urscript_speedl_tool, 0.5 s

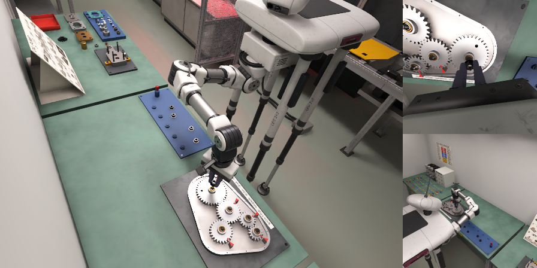R 141 741 488, -1 100 1, -80 -1 60, 16. Base. Camera 832, 9 72 69, 99 -13 0

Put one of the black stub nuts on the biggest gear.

speedl(in_tool([0.002, -0.003, 0.004, 0.01, 0.00, -0.01]), a=5)
rq_move(255)
set_base([0.000, 0.000, 0.000])
